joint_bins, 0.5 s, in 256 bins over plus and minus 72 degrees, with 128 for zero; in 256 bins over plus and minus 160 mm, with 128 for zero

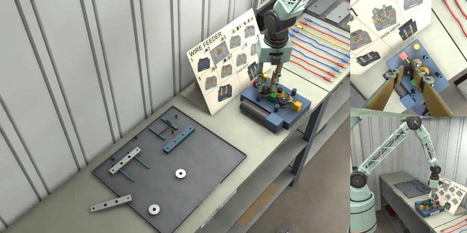R joints 16 42 114 0 24 29, 702 -196 880, 0 0 -100, -71 -70 0, 38. Torso joints 146. Base. Camera 122 929 2099, 46 -46 -76, -73 -69 -3

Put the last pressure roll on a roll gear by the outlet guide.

128 128 128 128 128 129 77 128 128 128 128
